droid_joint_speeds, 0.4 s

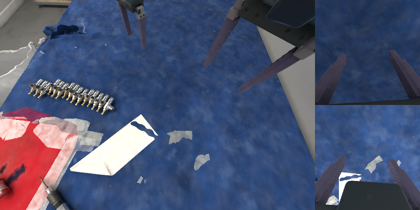R joints 70 -8 -90 58 71 -82 67, 345 53 1052, 0 0 -100, 0 -100 0, 80. L joints 24 48 -31 72 54 -79 6, 324 369 968, 0 0 -100, 0 100 0, 80. Torso joints 780. Camera 137 42 1239, 24 27 -93, 75 -66 0

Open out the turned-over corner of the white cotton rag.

[0.00, 0.00, 0.00, 0.00, 0.00, 0.00, 0.00, 0.00, -0.30, 0.10, 0.07, 0.44, -0.03, -0.01, 0.47, 0.50, 0.000]
